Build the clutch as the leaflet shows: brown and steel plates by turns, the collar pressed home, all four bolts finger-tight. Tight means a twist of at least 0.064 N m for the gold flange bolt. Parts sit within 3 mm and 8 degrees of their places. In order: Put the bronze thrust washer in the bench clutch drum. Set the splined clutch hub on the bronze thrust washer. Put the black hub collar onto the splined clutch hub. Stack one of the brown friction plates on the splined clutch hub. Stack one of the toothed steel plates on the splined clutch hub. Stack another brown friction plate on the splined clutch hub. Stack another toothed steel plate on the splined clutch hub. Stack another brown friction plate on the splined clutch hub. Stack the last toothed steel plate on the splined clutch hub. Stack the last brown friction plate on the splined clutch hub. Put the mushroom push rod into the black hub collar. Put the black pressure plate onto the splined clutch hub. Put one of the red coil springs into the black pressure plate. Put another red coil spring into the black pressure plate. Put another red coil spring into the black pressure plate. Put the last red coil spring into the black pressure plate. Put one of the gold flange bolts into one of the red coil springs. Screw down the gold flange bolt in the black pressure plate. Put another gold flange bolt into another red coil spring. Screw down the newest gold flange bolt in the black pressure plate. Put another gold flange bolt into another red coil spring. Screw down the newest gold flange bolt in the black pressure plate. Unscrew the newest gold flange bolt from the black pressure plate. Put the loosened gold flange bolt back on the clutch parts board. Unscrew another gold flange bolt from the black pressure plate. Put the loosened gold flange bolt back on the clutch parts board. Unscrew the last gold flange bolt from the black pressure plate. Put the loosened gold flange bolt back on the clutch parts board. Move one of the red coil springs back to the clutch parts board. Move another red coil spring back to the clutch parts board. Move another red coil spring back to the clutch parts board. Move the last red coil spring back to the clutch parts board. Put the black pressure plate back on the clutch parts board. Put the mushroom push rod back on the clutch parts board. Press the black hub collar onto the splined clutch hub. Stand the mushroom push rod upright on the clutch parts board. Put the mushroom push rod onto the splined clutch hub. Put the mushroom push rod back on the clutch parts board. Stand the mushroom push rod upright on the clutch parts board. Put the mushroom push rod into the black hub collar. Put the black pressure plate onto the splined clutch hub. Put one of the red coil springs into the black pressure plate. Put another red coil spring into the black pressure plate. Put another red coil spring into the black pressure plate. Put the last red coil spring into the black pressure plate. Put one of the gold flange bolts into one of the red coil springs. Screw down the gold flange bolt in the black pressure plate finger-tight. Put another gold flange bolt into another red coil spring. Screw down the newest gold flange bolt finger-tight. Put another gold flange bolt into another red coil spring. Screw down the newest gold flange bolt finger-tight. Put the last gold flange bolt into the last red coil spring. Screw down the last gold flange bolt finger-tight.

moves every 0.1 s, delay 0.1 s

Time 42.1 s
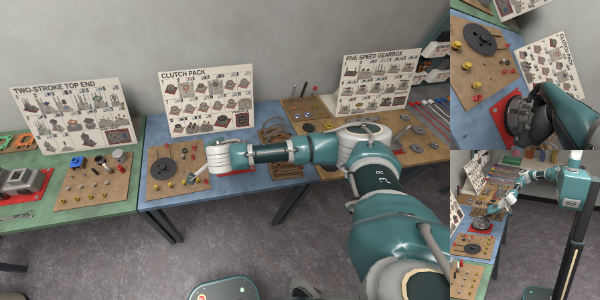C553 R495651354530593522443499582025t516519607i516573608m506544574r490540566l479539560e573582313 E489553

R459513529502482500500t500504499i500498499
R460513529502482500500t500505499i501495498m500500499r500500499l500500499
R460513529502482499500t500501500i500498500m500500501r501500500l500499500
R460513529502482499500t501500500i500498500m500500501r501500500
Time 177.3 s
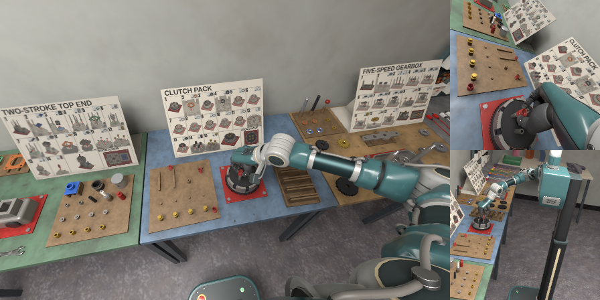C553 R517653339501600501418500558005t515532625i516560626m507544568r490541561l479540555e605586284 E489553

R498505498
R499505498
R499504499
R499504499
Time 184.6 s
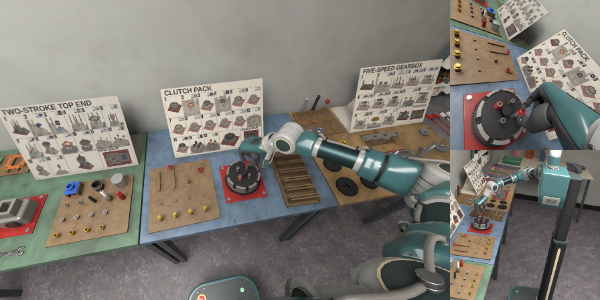C553 R525652349499600500419500559004t515533625i516560626m507544568r490541561l479541555e606584285 E489553

hold
hold
R500501498501500500500
R500503498502500501500
R500505498502500502500
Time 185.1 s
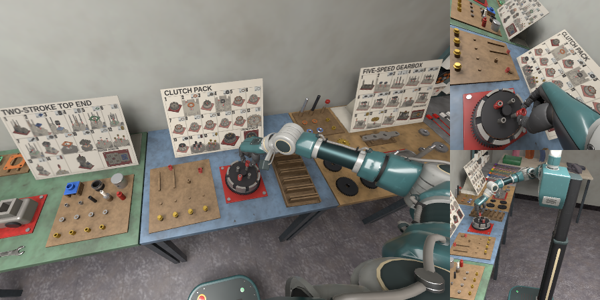C553 R525653349499600501419498559004t515533625i516560626m507544568r490541561l479541555e606584284 E489553

R500505498
R499505498
R499505499
R499505499
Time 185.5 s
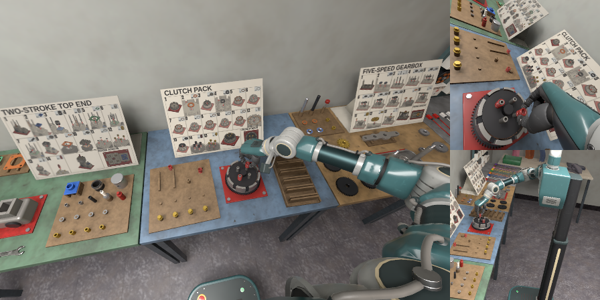C553 R525655349498600502419497559004t515533625i516560626m507544568r490541561l479541555e606585284 E489553

R499504499
R499504498
R499505498
R499505499
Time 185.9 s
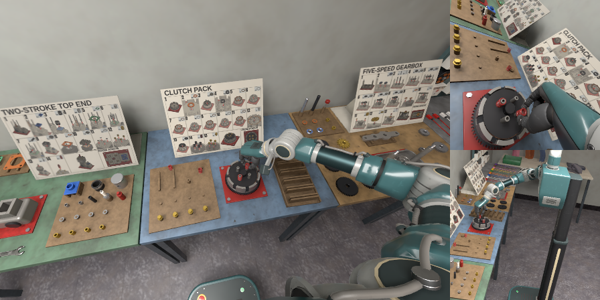C553 R525658349498600502419497559004t515533625i516560626m507544568r490541561l479541555e605586284 E489553

R499505499
R499505499
R499504499
R499502498
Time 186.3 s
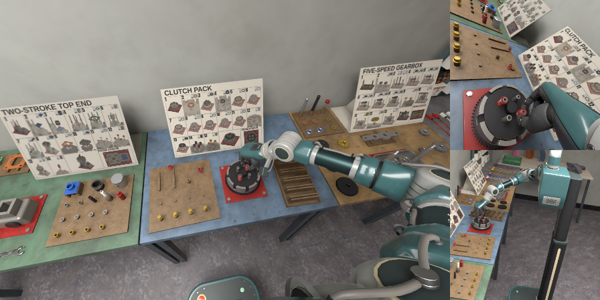C553 R525660349498600502419497559004t515533625i516560626m507544568r490541561l479541555e605587284 E489553

hold
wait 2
Rt501504499i501496499
R499498499t500501500i500499500
R499497499t500499500i500501500
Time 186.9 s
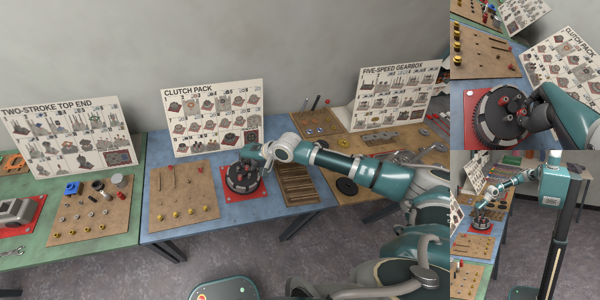C553 R525660349498600502419497559005t515532625i516561627m507544568r490541561l479541555e605587284 E489553

R499496499t500498500i500502500
R499494499t500498500i500502500
R497490499500499500500t500497500i499503500
R483482501500493499500t500494499i499507499m500500502r500500502l500500502
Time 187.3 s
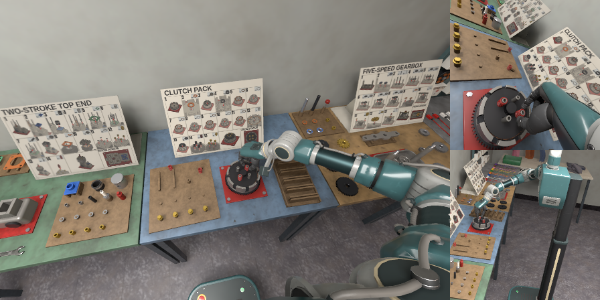C553 R525657349498600502419497558009t515530625i516563627m507544568r490541561l479541555e605586284 E489553

R467477502500488499500t500496499i499505499m500499504l500499503
R453483503499485499500r500500502l500498503
R447493504499484499500m500499503r500500502l501499503
R446502504500484499500m500500502r500500502l500500502e460511530
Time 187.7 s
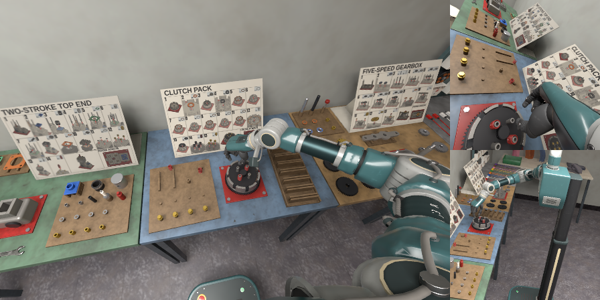C553 R507651351499600501408498540015t515526624i515568626m507543572r490541563l479539558e594589295 E489553

R447508503500485499500i500499500m500500502r500500502l500500501
R449513503500485499500
R451518503500486499500m499501501r500499501
R459524502500487499500
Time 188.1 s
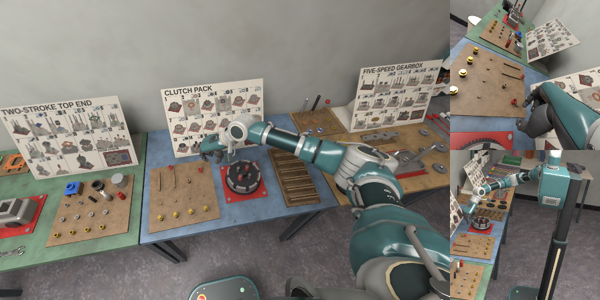C553 R485657353500600500402500519014t515526624i515567626m507543573r490541565l478539559e575595305 E489553

R469524502500488500500
R483515500m500500501
R494505499501498500500
hold
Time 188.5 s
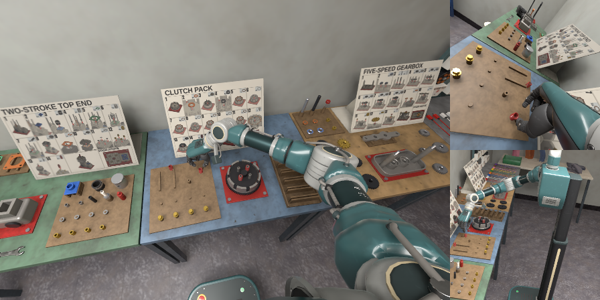C553 R477664354500600500400500507015t515526624i515567626m506543574r490540566l478539559e565598307 E489553

hold
R500512500
R500524500
R499525499
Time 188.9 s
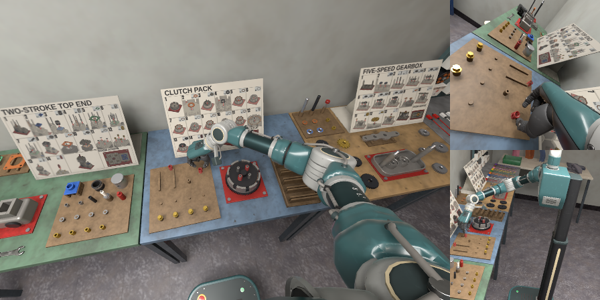C553 R477668354501600500400501507015t515526624i515567626m506543574r490540566l478539559e564599307 E489553

R499516499
R500508499
hold
hold
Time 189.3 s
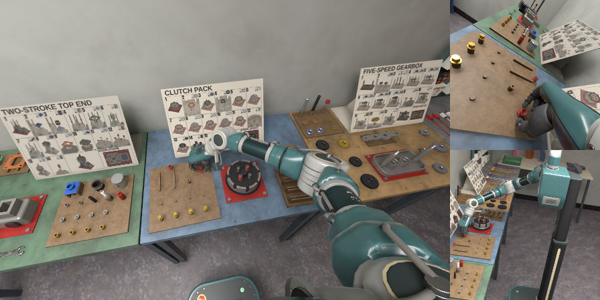C553 R477674354500600500400500508015t515526624i515567626m506543574r490540566l478539559e562602306 E489553

hold
Rt500504501i500494500
hold
Rt500505500i501493500
Rt500506500i501493500
Rt500506500i501493500
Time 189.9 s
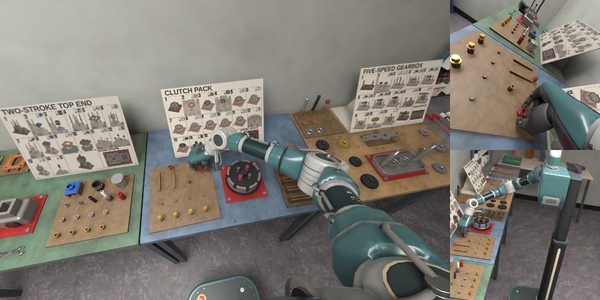C553 R477674354500600500400500508007t515530625i516561626m506543574r490540566l478539559e562602306 E489553

Rt500503499i500496499
Rt501505498i501494497m500500497r500501498l501500499
Rr500500497l501500497
R499494498t501509498i501492498m500500497r500500497
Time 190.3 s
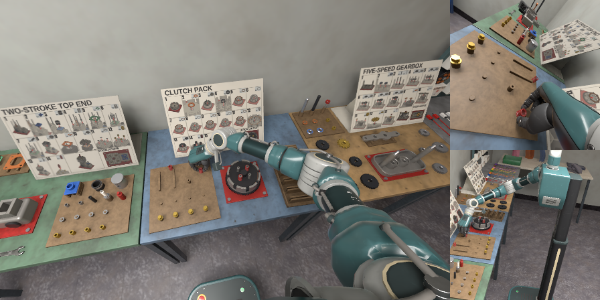C553 R477674354500600500400500508005t515531625i516558626m506544573r490540564l479539559e562602306 E489553

R499484498m500500497r500500497l500500498
R503476499500506500500e515488503
R510472497500516500500m500500497r500501498l500501498
R515474496500524501500
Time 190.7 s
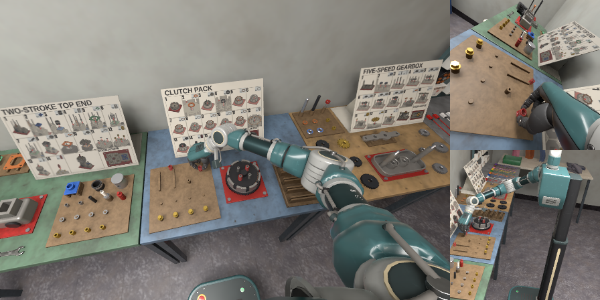C553 R479667354500600500401500514005t515532625i516559626m506544570r490540561l479539556e568598306 E489553

R517481495500527501500
R517487495500529500500
R517490496500529500500
R517491496500529500500
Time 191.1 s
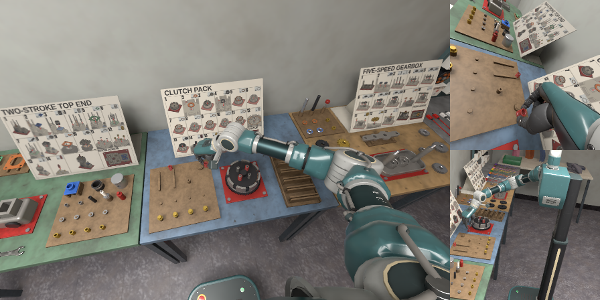C553 R486659353500600500415500552005t515532625i516559626m506544568r490541560l479540554e579598301 E489553

R518492496500529500500
R517492496500529500500
R517492496500529500500
R517492496500529500500
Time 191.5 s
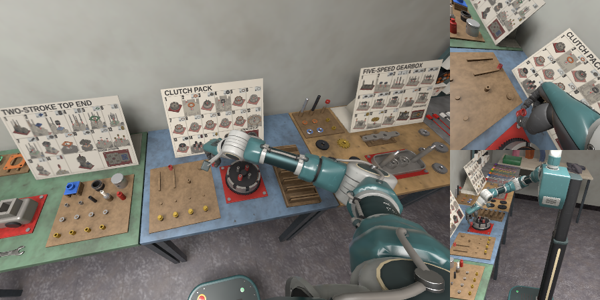C553 R494655351500600500444500583005t515532625i516559626m506544568r490541560l479540554e583602295 E489553

R518492496500529500500
R517492496500529500500e498507494
R517492496500529500500e496506497
R517493495500529500500
